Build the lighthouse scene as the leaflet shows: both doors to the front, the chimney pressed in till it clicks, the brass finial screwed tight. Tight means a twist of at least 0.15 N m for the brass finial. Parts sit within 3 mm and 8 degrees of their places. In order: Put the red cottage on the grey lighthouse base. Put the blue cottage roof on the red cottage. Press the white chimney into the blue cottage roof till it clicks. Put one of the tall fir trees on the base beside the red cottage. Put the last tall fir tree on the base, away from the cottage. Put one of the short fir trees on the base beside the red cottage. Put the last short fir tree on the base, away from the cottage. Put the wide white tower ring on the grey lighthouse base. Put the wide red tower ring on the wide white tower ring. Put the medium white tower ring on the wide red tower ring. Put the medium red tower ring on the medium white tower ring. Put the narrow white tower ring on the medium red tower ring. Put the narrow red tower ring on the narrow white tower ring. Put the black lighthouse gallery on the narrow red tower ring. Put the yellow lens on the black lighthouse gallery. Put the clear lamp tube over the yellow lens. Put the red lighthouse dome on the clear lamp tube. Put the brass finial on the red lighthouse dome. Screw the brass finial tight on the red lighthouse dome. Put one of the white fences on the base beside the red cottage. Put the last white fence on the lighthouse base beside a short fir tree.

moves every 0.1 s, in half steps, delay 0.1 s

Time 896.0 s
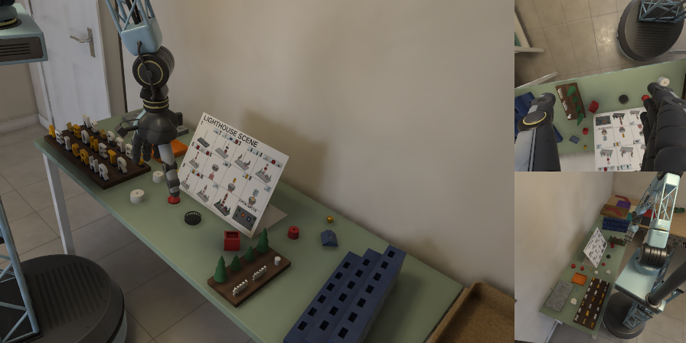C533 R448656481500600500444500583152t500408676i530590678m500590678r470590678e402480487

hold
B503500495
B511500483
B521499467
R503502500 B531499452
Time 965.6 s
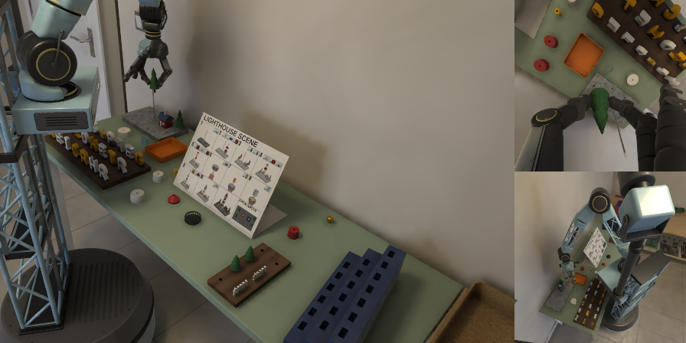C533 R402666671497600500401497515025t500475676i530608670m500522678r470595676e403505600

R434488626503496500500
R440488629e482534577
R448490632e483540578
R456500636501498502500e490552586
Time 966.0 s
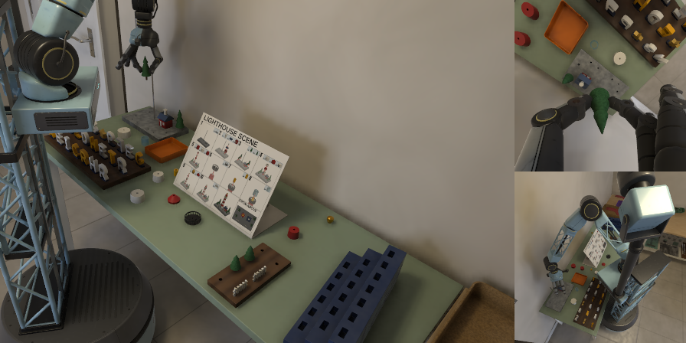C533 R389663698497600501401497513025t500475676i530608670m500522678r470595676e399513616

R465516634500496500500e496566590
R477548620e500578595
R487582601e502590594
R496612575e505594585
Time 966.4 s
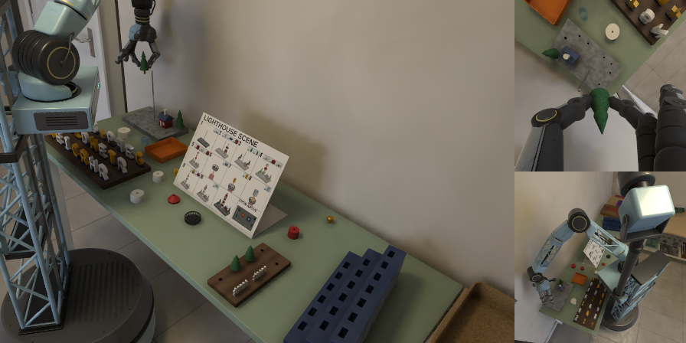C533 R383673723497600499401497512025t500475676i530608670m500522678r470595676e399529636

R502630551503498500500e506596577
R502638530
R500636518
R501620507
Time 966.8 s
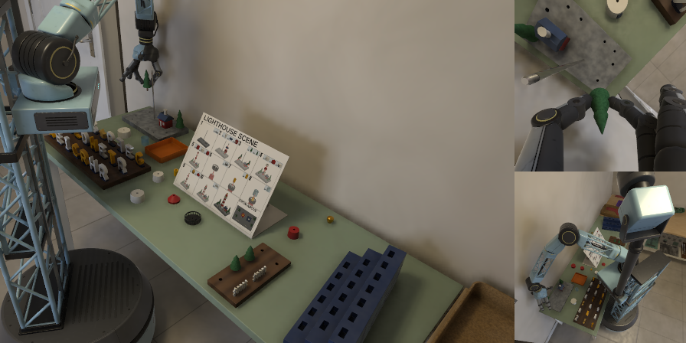C533 R382700732496600499401496511025t500475676i530608670m500522678r470595676e399550651

R503602500
R505574496
R505550496
R503522497
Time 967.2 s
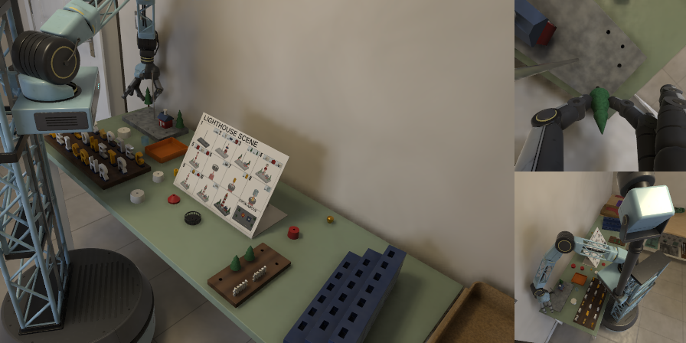C533 R383717732496600500401497511025t500475676i530608670m500522678r470595676e400561657

hold
hold
R500500497
hold
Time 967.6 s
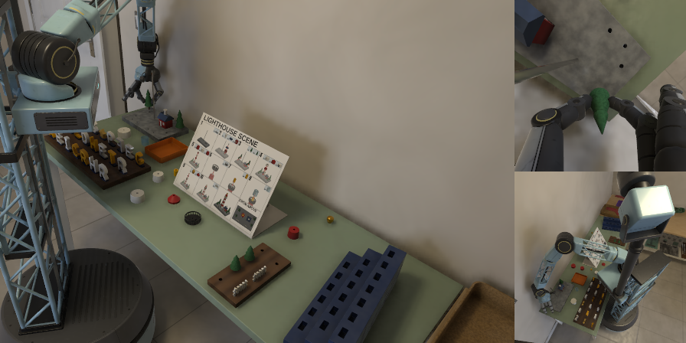C533 R383718732497600500401497511025t500475676i530608670m500522678r470595676e399561657

hold
R500500497
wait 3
R502508499
R503516497501500502500
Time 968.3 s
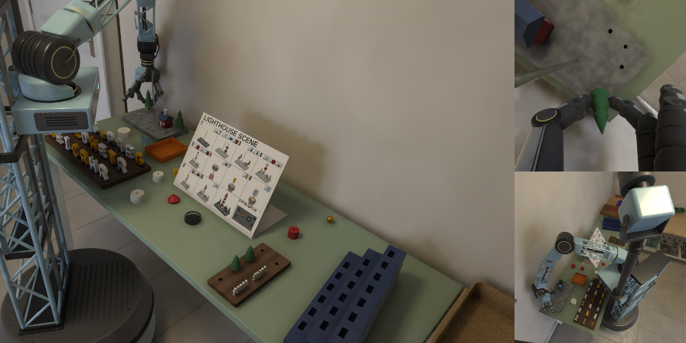C533 R383719732497600500401497511025t500475676i530608670m500522678r470595676e400562658

R503520497
R504518499
R503518500
R502520499
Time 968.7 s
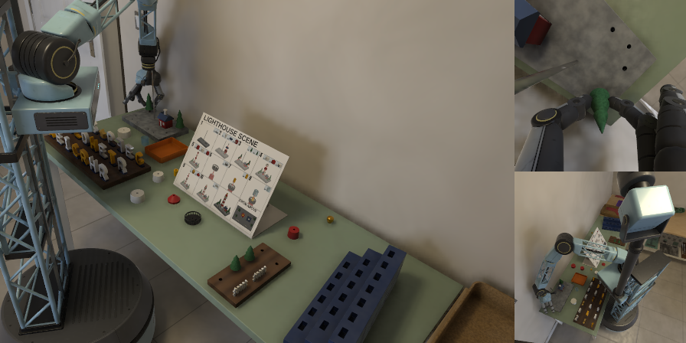C533 R384723731496600501401496511025t500475676i530608670m500522678r470595676e401565658

hold
R500504500t500506498m500492498
hold
hold
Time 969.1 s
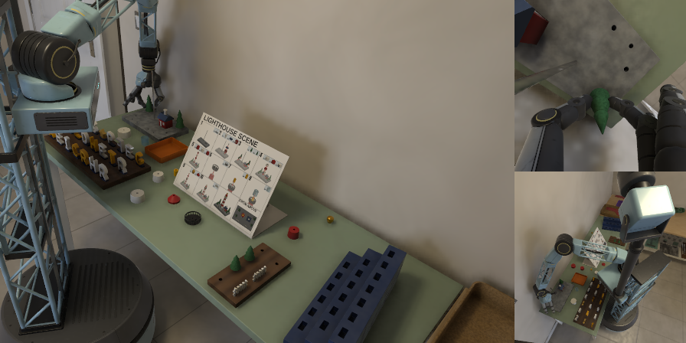C533 R383725731496600501401496511024t500475675i530608670m500523678r470595676e401566659

R500500500
hold
hold
hold
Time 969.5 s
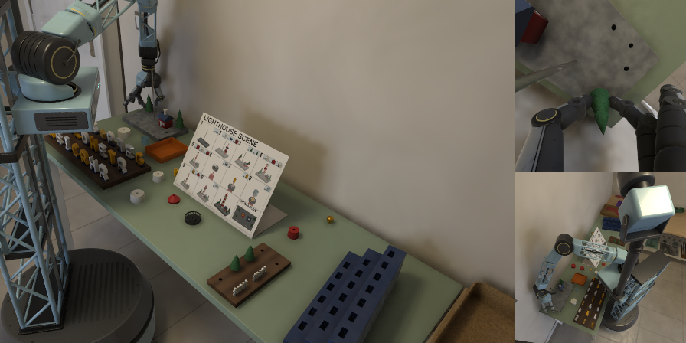C533 R383725731496600501401496511025t500475675i530608670m500523678r470595676e401566659

R500500500
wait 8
R502502499500502500500t500503499m500495499
Rt500501500m500499500
Rt500499500m500501500
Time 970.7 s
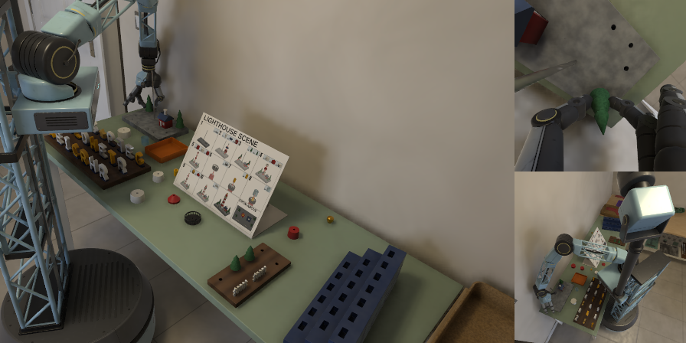C533 R384725731496600501401496512025t500475675i530608670m500523678r470595676e400566659

R500502500500498500500
Rt500498500m500501500
R499502498m500501500
Rt500495500i500501499m500505500r500502499
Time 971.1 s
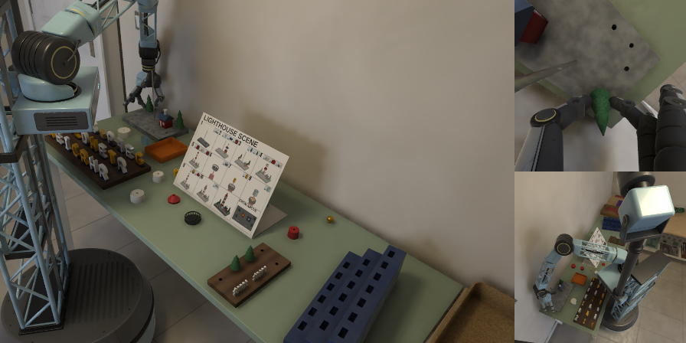C533 R384725731496600501401496511029t500473676i530608670m500525678r470595676e401566659

Rt500495500
Ri500503498r500505498
Rt500498500i500509493m500501500r500514493
Ri500511491r500517491
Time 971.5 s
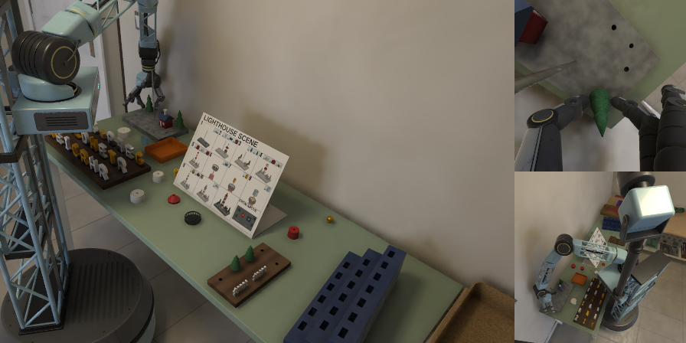C533 R383725731496600501401496511038t500469676i530611668m500530678r470601673e401566659

Ri500510492r500516490
R501498502i500509493r500515489
Ri500506495r500512491
R500498500
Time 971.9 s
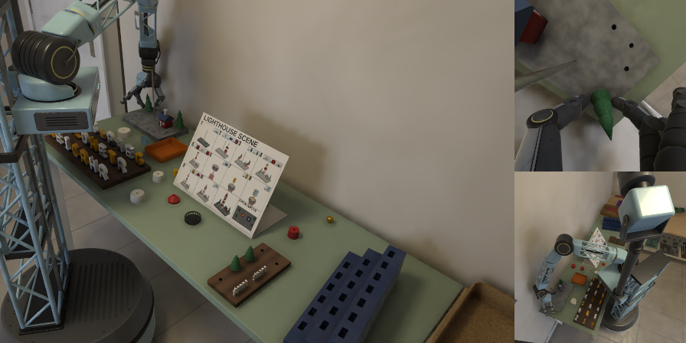C533 R384725732496600501401496511038t500469676i530624658m500530678r470621660e401566659

Rr500504497
Ri500504497r500501499
hold
Ri500503497r500501499
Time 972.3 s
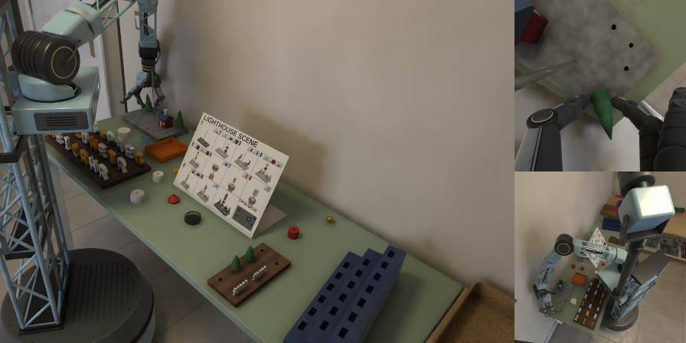C533 R383725732496600501401496511038t500469676i530624658m500530678r470623658e401566659

R500498503r500502498
R500498506
R500498506
R500500506
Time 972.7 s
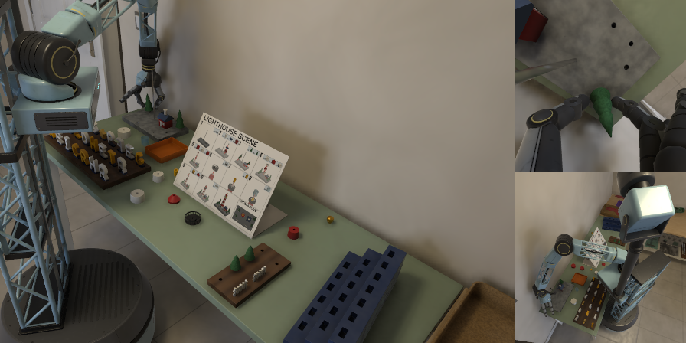C533 R383725733496600501401496511038t500469676i530625657m500530678r470623659e400566659

Rr500503497
R500500500
hold
Rt500503500m500496500r500502498
Rt500505500m500495500
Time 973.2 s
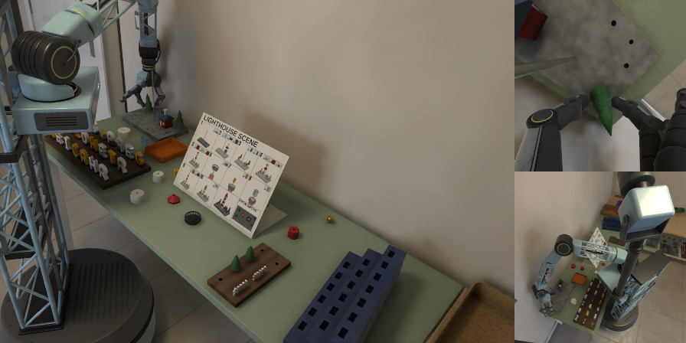C533 R383725733496600501401496511037t500469676i530625657m500529678r470622659e400567659

Rm500495500
Rt500505500m500495500
Rt500505500m500495500
Rt500501500m500499500
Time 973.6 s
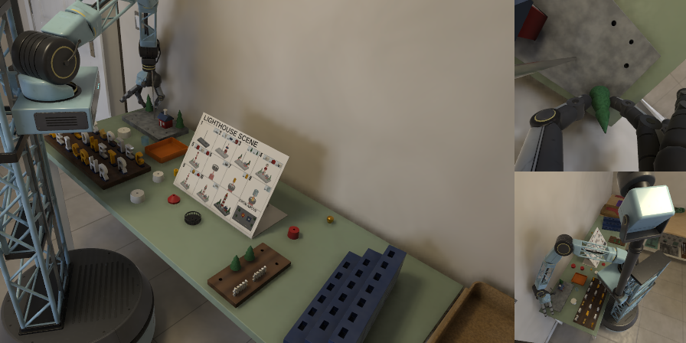C533 R383725733496600501401496511027t500474676i530625657m500524679r470622660e400567659

Rt500502499i500498502m500495498r500502498
Rt500504499i500493506m500492497r500498501
Ri500493506r500495504
Rt500505499i500492506r500494505
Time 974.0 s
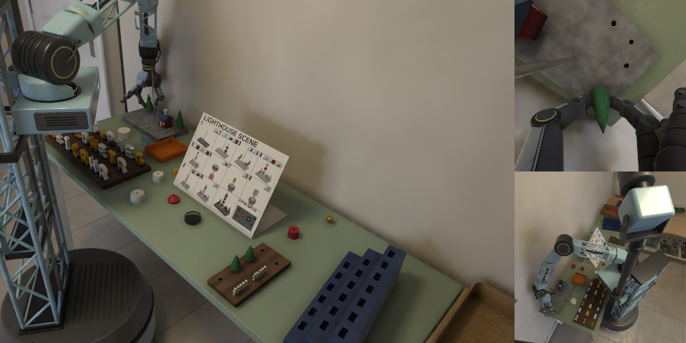C533 R383725733496600501401496511025t500474676i530620661m500523678r470616664e400567659

Ri500492506m500493498r500496503
Ri500492506
Ri500492505r500498501
Ri500492505r500498501
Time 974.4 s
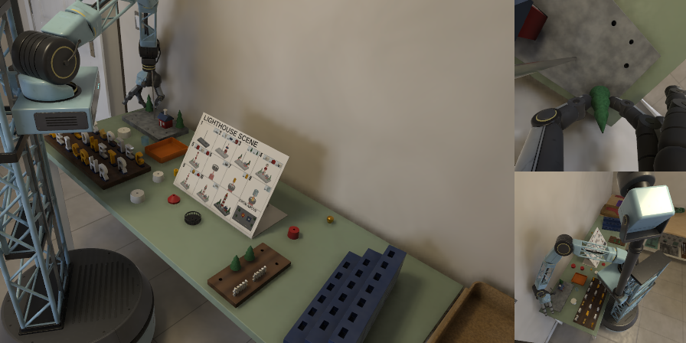C533 R383725733496600501401496511025t500474676i530611668m500523678r470612668e400567659

R499500498i500493504r500497502
R499498496i500493504r500495503
hold
R500498497500500497500
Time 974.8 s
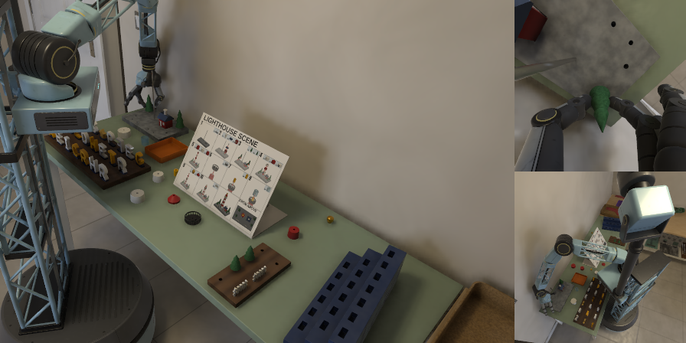C533 R383724732496600501401496511025t500474676i530602673m500523678r470607670e400566659

R500500497t500505498i500498501r500496502
R497500497
hold
Rr500496502
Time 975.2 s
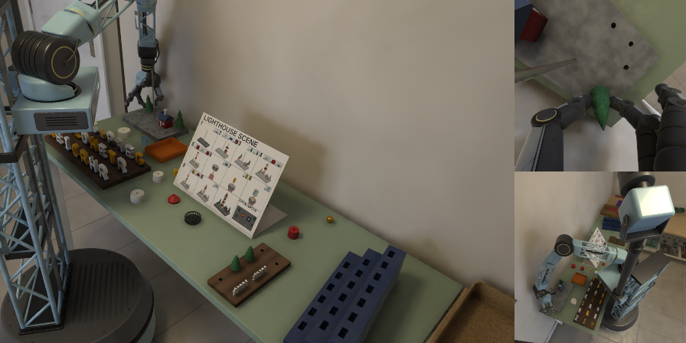C533 R383725732497600501401497511025t500475676i530601673m500523678r470603672e399566659

hold
hold
R502498499500502500500t500503499i500501499m500495499r500500499
Ri500504498m500496499r500504498
Rt500502499i500507496r500507496
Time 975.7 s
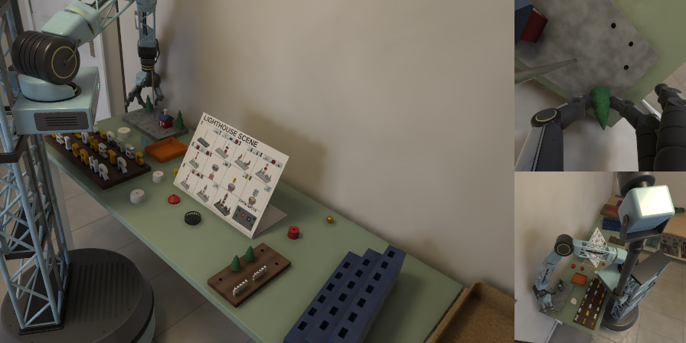C533 R383724732497600501401497512025t500475676i530601673m500523678r470600673e399566659

R500500500t500501500m500497500
R500500500500498500500i500499500m500499500r500499501
Rt500500499i500495503m500501500r500495503
Rt500499500
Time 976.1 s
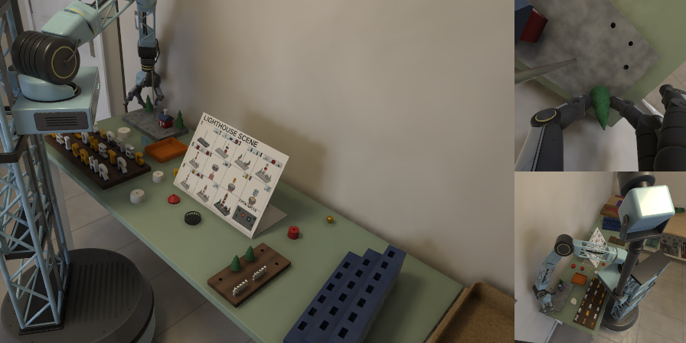C533 R383724732497600501401497511027t500474676i530605671m500524678r470605671e399566659

hold
Rt500498500m500501499
Rt500496500m500503500r500499500
Rt500495500m500505500
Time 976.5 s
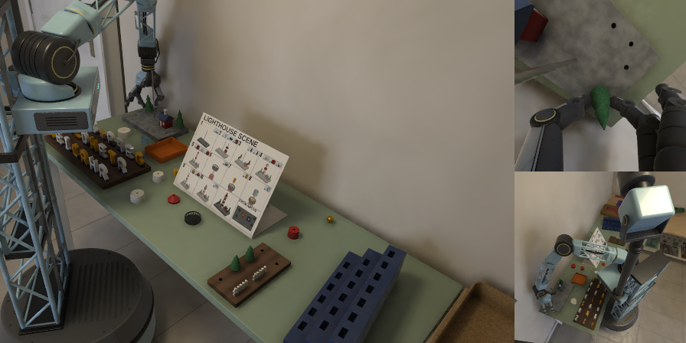C533 R383724732497600501401497511028t500473676i530601673m500525678r470601673e399566659

Rt500497500i500508495r500508495
Rt500498500i500515490r500515491
Ri500516489r500516490
Ri500513491r500513491
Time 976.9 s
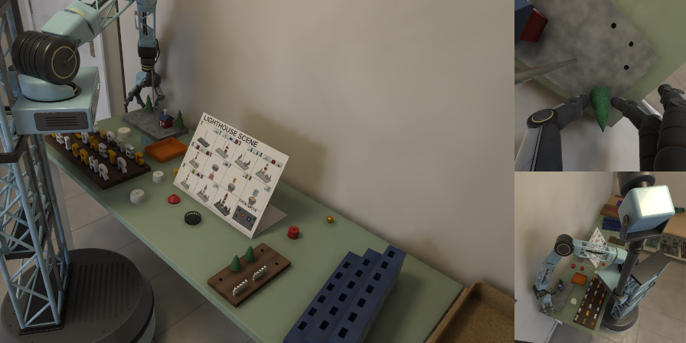C533 R383725732497600501401497511037t500469676i530611667m500529678r470610668e399566659

Ri500509494r500510492
Ri500507495r500508494
Ri500504496
hold
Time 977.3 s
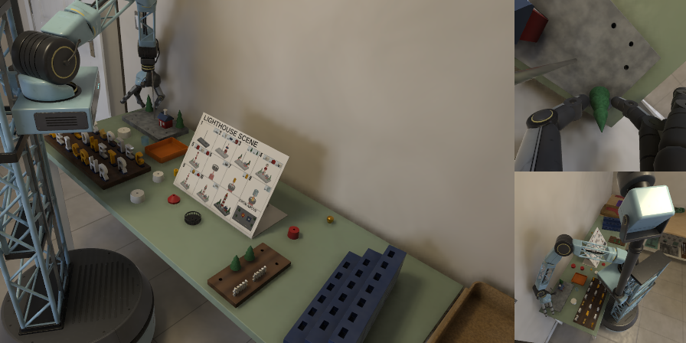C533 R383725732497600501401497511038t500469676i530623658m500530678r470623658e399566659

Ri500502498
Ri500503497
Ri500503497
R499496498i500505496
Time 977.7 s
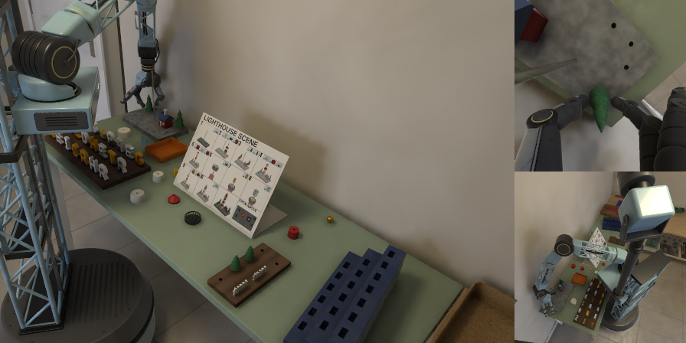C533 R383725732497600501401497511038t500469676i530621661m500530678r470624657e399566659

R499478498i500503497
R499454498
R500422497i500505496
R503394495i500505496
